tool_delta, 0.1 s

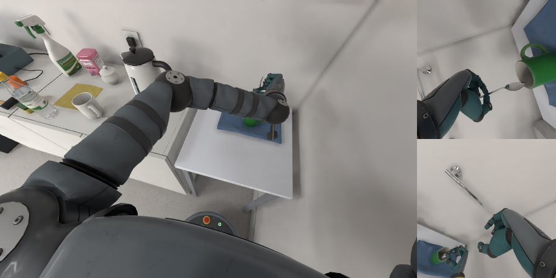R 112 86 403, 31 93 20, 37 -31 88, 22, tips 15 21 124, 15 72 125, 7 43 74, -10 41 66, -22 39 59. L 188 380 454, -40 41 82, -89 3 -45, 0, tips 17 -38 106, 19 -53 108, 7 -43 67, -10 -41 60, -22 -40 54. Camera 593, 0 86 52, 100 0 0

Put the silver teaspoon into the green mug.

R500500500500500500501t499500501i500500500m500500500r500500500l500500500 L491477511510485507500t500499499i500504498m500500500r500500499l501500500
